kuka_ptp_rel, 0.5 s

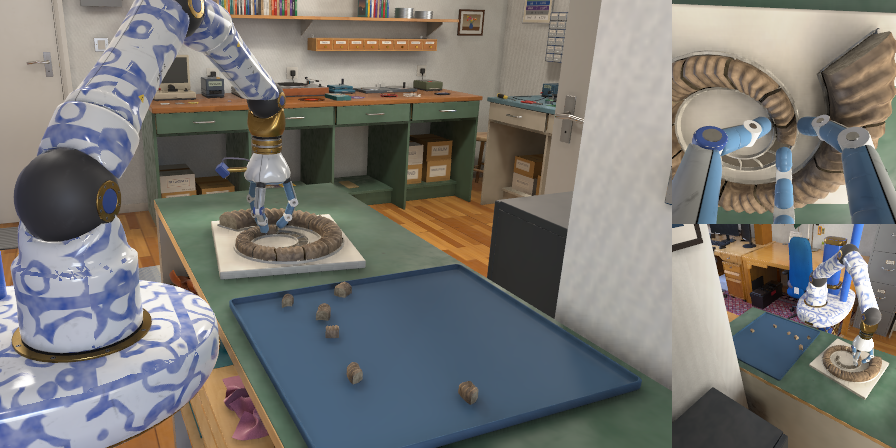R joints -53 43 -8 82 7 54 -9, 437 423 44, 0 0 -100, 61 79 1, 32, tips 0 -24 147, 21 12 147, -21 12 147. Torso joints 529. Base. Camera 78 -716 441, 39 86 -32, 91 -41 2

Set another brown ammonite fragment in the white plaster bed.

PTP_REL {A1 0.30, A2 -1.23, A3 0.07, A4 -0.59, A5 0.01, A6 1.85, A7 0.14}
GRIP(31.6)
